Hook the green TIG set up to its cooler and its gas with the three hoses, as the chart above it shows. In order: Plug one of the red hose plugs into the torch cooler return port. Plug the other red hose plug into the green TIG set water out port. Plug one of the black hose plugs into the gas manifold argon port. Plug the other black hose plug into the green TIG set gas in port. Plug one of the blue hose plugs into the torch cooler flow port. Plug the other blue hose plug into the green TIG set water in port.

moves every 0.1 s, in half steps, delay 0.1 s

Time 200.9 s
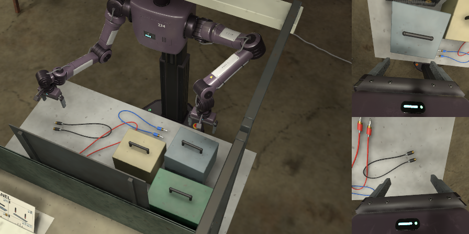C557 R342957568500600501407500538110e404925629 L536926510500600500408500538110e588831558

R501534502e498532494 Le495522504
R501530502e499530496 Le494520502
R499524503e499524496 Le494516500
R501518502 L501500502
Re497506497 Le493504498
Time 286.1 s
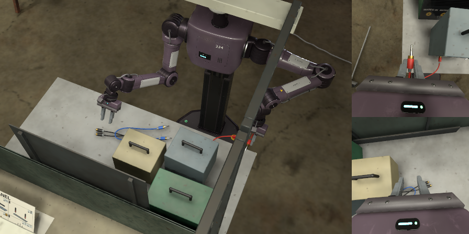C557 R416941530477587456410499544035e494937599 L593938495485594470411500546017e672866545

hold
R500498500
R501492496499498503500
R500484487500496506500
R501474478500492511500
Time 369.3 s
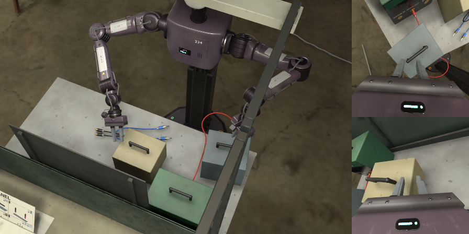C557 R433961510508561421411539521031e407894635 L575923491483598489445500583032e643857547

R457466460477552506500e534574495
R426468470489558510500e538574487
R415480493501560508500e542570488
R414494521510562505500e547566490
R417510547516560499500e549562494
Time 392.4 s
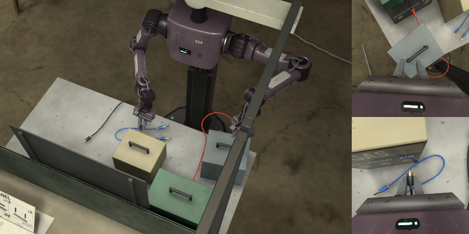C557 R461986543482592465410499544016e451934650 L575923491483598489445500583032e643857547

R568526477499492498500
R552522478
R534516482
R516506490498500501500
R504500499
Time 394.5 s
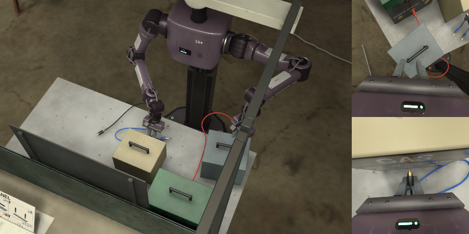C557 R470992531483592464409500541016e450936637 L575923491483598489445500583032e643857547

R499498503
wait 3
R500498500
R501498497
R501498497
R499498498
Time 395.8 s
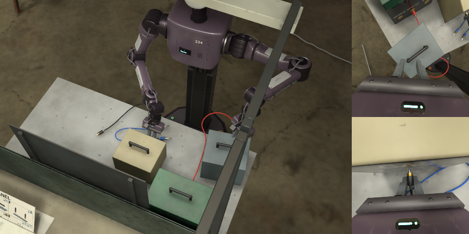C557 R470992529484592465409500541016e451937635 L575923491483598489445500583032e643857547

hold
hold
hold
R496496495
hold
R494496494
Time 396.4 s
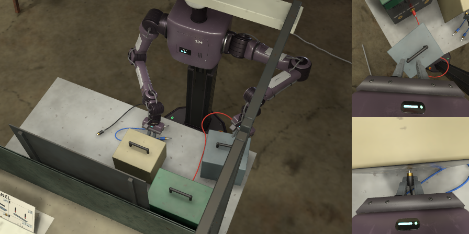C557 R470992529484592465409499541016e451937634 L575923491483598489445500583032e643857547

R493496492
R495496491
R492498490
R492498488
R492496488
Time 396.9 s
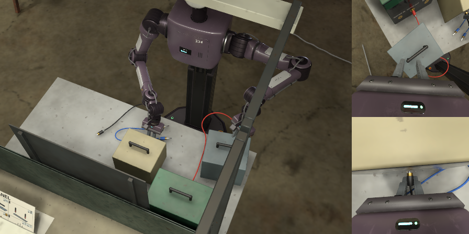C557 R469992528484592465409499541016e452937634 L575923492483598489445500583032e643856547

R491498486
R492498488
R492498488
R489498487
hold
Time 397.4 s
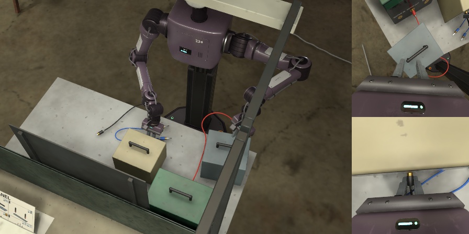C557 R469991527484593466409499541016e453938633 L575922492483598489445500583032e643856547

hold
R492500490
R494500494
R494500496
R497500499
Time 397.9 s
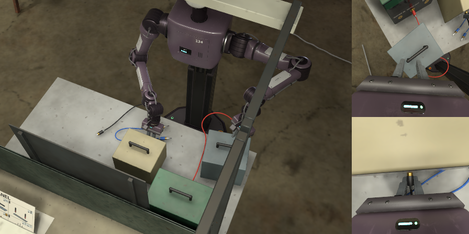C557 R469992527484592465409499541016e452938633 L575923491483598489445500583032e642856547

R499498503
R499498504
hold
hold
hold
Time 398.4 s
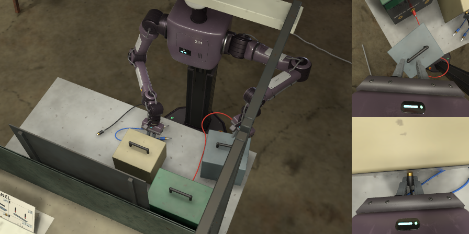C557 R469992527484592464409500541016e451937634 L575923491483598489445500583032e643857547

hold
R502498506
R503498508
hold
hold
R502498506500500500519
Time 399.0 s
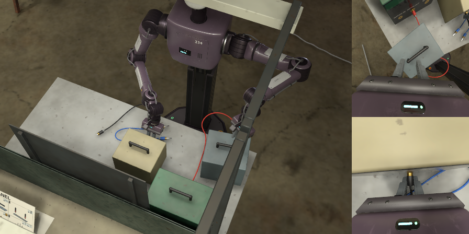C557 R469992527483592464409500541016e451937634 L575923491483598489445500583032e643857547

hold
R501498504
R502494506
R505478513
R506462519
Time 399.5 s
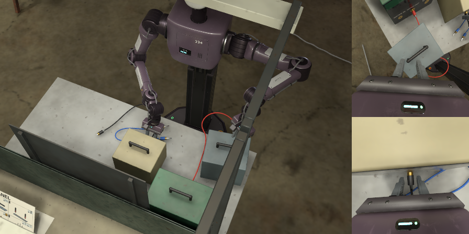C557 R470990528483592464409500541035e451937635 L575923491483598489445500583032e643857547

R505454521502502499500
R499454522502504499500
R482466527500508500500
R461478534500510500500
R438488542500512500500
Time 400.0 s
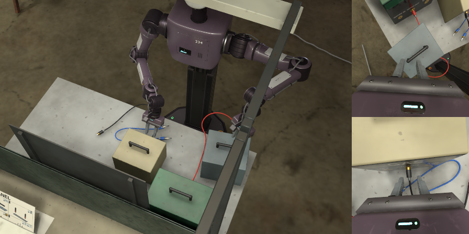C557 R468980534482592465411500545035e454937642 L575923491483598489445500583032e643857547

R424492545500514500500
R419494547502514499500
R417496543502514499500
R421500535500514500500
R424504526500516500500
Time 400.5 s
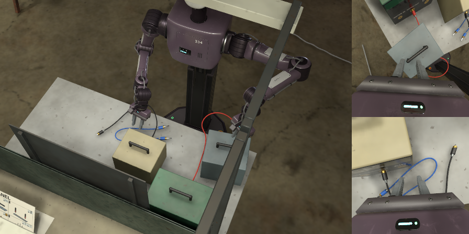C557 R447978546479593469417500556035e465938653 L575923491483598489445500583032e643857547

R426508519500516500500
R424510513500516500500
R421514510500516500500e497506473
R420516508500516500500
R420520506502516499500
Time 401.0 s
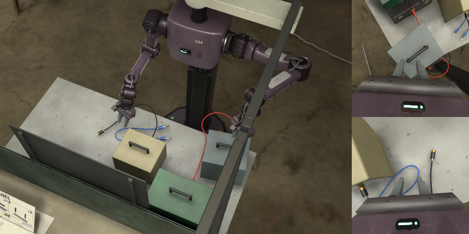C557 R426981549475593472427500568035e468939648 L575923491483598489445500583032e643857547

R424522505502516499500
R425522502501518502500
R429524501501518502500
R437528502500516500500
R446530503500512500500
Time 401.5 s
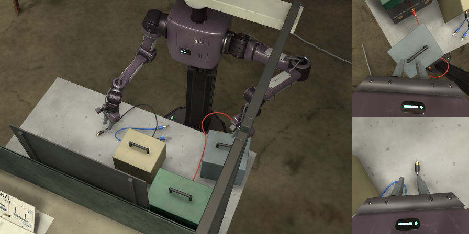C557 R406988549471593478438499579035e462940641 L575923491483598489445500583032e643857547

R459530503500508500500
R473526503
R488514502
hold
R501498502
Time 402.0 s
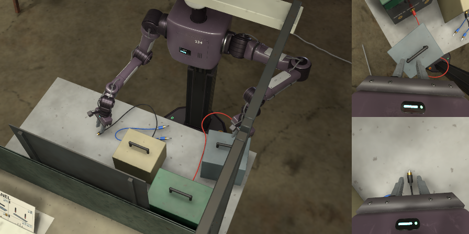C557 R398995549470593480442499582035e459939639 L575923491483598489445500583032e643857547

hold
hold
R499500503
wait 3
R498514501498498501500
R497530499498496501500
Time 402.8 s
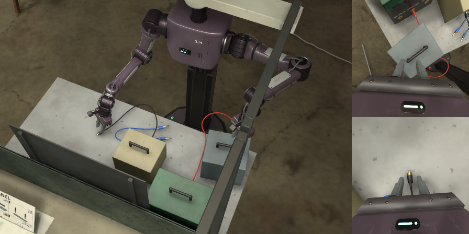C557 R397996549470593479442500581035e458939639 L575923491483598489445500583032e643857547

R497534499498496501500
R497528499498496501500
R498516501
hold
hold
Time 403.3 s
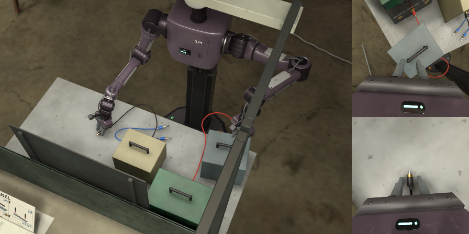C557 R397999548470593477440500580035e457938639 L575923491483598489445500583032e643857547

hold
hold
hold
R503498501
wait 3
R501502502
R501504504
R501502504
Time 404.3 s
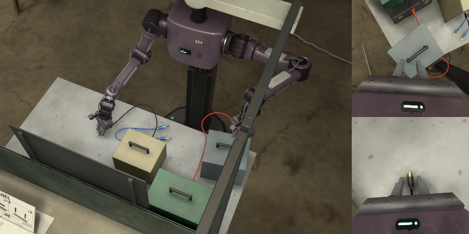C557 R397999548470593477440500580035e457939639 L575923491483598489445500583032e643857547

R501502504
R501502502
R501502502
R501502502
R499504503
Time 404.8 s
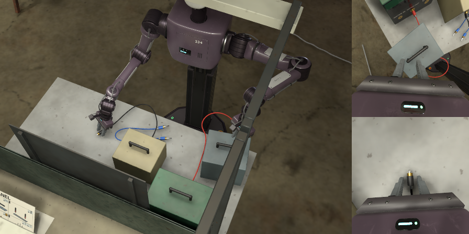C557 R398999549470593477440500580035e457938640 L575923491483598489445500583032e643857547

R499504503
R499502503
R501502502
R501504504
R499500503
hold
R501500502
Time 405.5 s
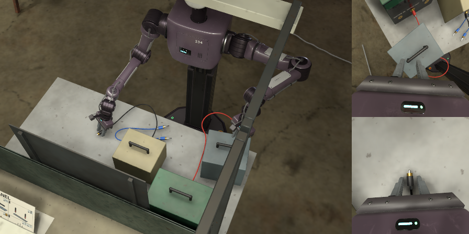C557 R398999549470593477440500580035e457938640 L575923491483598489445500583032e643857547

hold
hold
hold
R501500502500500500464
hold
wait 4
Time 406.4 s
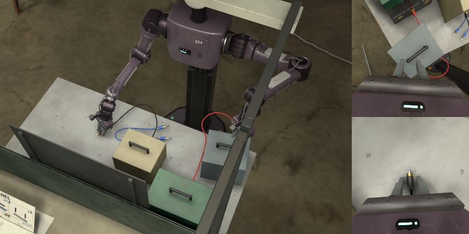C557 R398999549470593478440500580020e457938640 L575923491483598489445500583032e643857547

hold
hold
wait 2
R501484504
R505468502
R510454503500496500500
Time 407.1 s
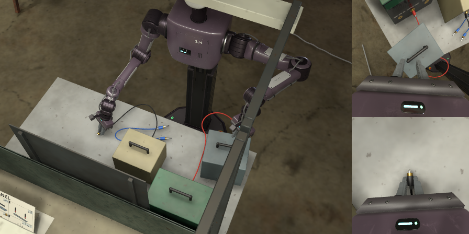C557 R398999549470593477440500580016e458939640 L575923491483598489445500583032e643857547

R516448505500492500500
R522446509500490500500
R529450511500488500500
R535454509500486500500
R541458507500486500500
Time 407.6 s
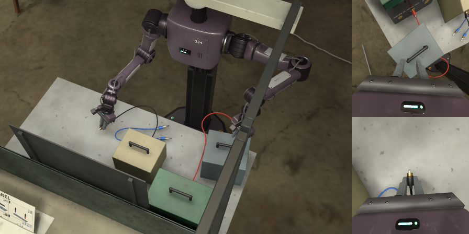C557 R404988550472593475433500574016e465940642 L575923491483598489445500583032e643857547

R544458506502486499500
R546460505502486499500
R546460504499486498500
R545462502499486498500
R547464501500486500500
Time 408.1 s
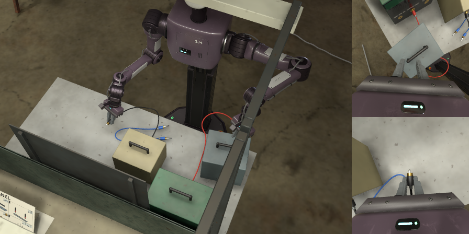C557 R417977551476593471423500564016e477941640 L575923491483598489445500583032e643857547

R549466500500486500500
R549470500500484500500
R548470498498484501500
R549472496498486501500
R551474493500486500500
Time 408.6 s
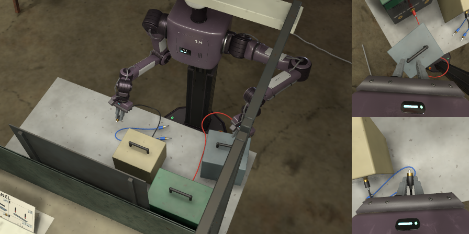C557 R430968551480592467415500553016e487941640 L575923491483598489445500583032e643857547

R551476493500486500500
R552478493498486501500
R542482494500488500500
R527486497499492498500
R513492500
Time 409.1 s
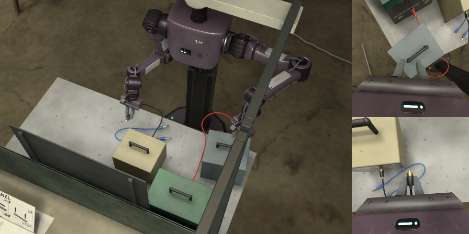C557 R443962548483592465409499542016e491940641 L575923491483598489445500583032e643857547

hold
hold
hold
hold
hold
B500506500
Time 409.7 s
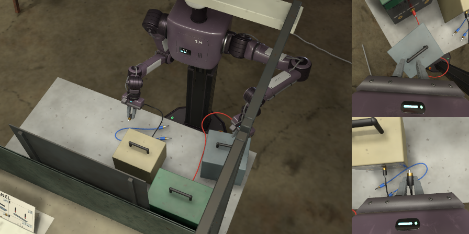C557 R444962548484592465409500541016e491940641 L575923491483598489445500583032e643857547

B500517500
B500528500
B500538500
B500546500
B500550499
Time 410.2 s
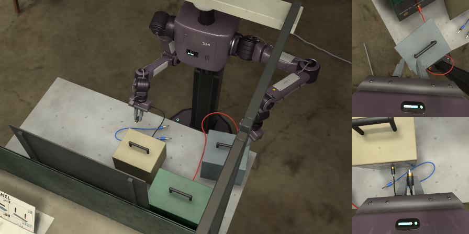C557 R459962542484592465409500541016e507940635 L590923485483598489445500583032e658857541

B500551499
B500550499
B500545500
B500538500
B500529500
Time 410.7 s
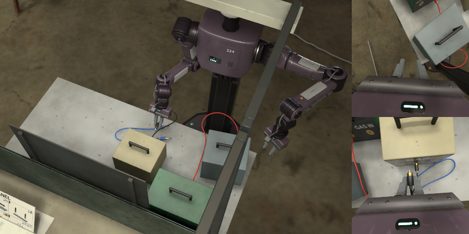C557 R484962533484592465409500542016e531940625 L615923476483598489445500584032e682856532

R495500504 B500519500
B500508500
hold
hold
hold
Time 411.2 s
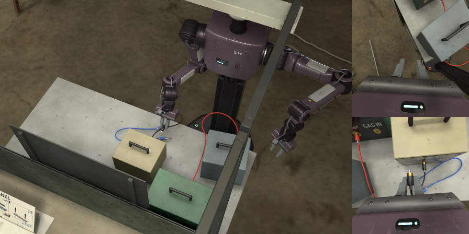C557 R488962532484592465409500542016e536940623 L618922474483598489445500584032e686856529

hold
hold
hold
hold
hold
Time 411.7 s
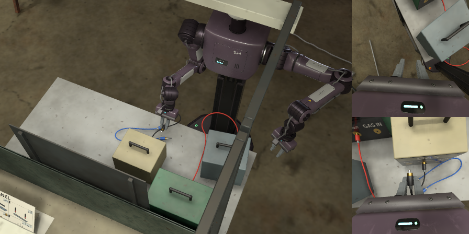C557 R488962531484592465409500542016e535940624 L619923474483598489445500584032e687857530

hold
hold
hold
hold
hold
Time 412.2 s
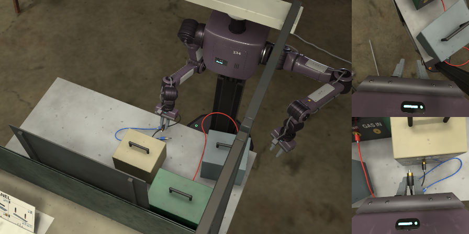C557 R488962531484592465409500542016e535940624 L619923474483598489445500584032e687857530

hold
hold
hold
hold
hold
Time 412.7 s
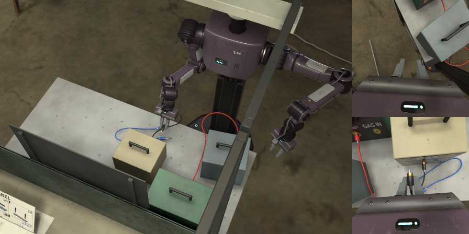C557 R488962531484592465409500542016e535940624 L619923474483598489445500584032e687857530

hold
hold
R501500502
R514500493
R532504483
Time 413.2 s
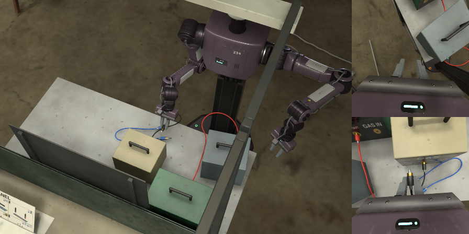C557 R490962530484592465409500542016e534940624 L619923474483598489445500584032e687857530

R548508469500498500500
R557512457
R555516456
R546518457
R540518457499498498500
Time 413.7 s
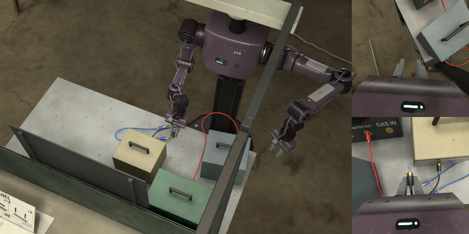C557 R504966519484592465409499541016e515941623 L619923474483598489445500584032e687857530

R534520459
R526524459500498500500
R516526461
R508526461
R501530460497500499500
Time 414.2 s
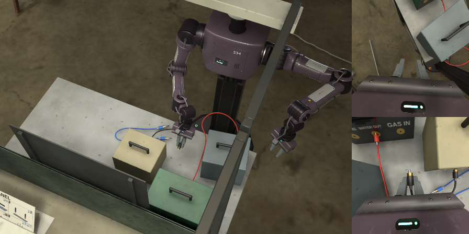C557 R510973507484592465408499540016e505940613 L619923474483598489445500584032e687857530

R495534455
R492538452
R489540449498500501500
R488540447
R486534448
